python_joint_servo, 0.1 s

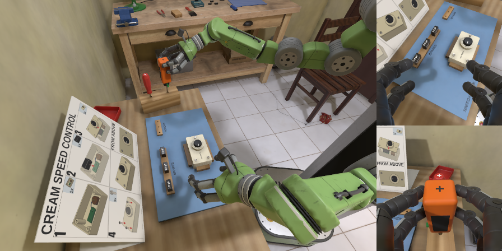R joints 15 11 61 34 65 -68 58, 774 -224 219, 81 42 -42, 46 -89 1, 35, tips 19 -24 146, 18 27 146, -18 26 146, -18 -24 146. L joints 26 -17 79 58 84 -121 75, 568 243 189, 50 -50 -71, -71 -70 0, 76, tips 18 46 147, 18 -46 147, -18 -45 147, -18 45 147. Torso joints 705. Base. Camera 592 468 655, 8 -64 -77, -99 -11 -2
right.servo_j([0.263, 0.187, 1.067, 0.591, 1.136, -1.182, 1.009])
right.gripper.move(0.035)
right.move_thumb(0.019, -0.024, 0.146)
right.move_index(0.018, 0.027, 0.146)
right.move_middle(-0.018, 0.026, 0.146)
right.move_ring(-0.018, -0.024, 0.146)
left.servo_j([0.446, -0.304, 1.372, 1.009, 1.467, -2.115, 1.311])
left.gripper.move(0.076)
left.move_thumb(0.018, 0.046, 0.147)
left.move_index(0.018, -0.046, 0.147)
left.move_middle(-0.018, -0.045, 0.147)
left.move_ring(-0.018, 0.045, 0.147)
torso.move(0.705)
base.move(0.000, 0.000, 0.000)

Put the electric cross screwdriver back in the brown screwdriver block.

right.servo_j([0.262, 0.175, 1.042, 0.596, 1.142, -1.154, 0.972])
right.gripper.move(0.020)
right.move_thumb(0.018, 0.012, 0.127)
right.move_index(0.018, -0.024, 0.115)
right.move_middle(-0.018, -0.025, 0.115)
right.move_ring(-0.018, 0.025, 0.116)
left.servo_j([0.447, -0.306, 1.373, 1.010, 1.468, -2.115, 1.310])
left.gripper.move(0.075)
left.move_middle(-0.018, -0.046, 0.147)
left.move_ring(-0.018, 0.046, 0.147)
